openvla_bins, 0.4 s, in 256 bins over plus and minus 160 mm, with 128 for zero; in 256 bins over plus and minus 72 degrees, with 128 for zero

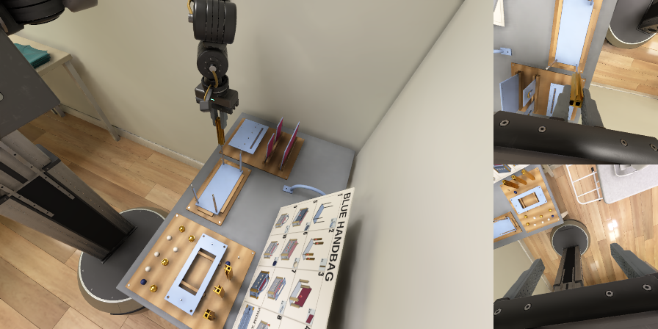R -404 117 174, -2 58 82, -53 68 -50, 110. L -83 -129 695, -2 58 81, -90 -36 24, 18. Camera 735, 2 -57 -82

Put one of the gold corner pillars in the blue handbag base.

128 128 128 128 128 128 255 128 147 155 128 128 128 0
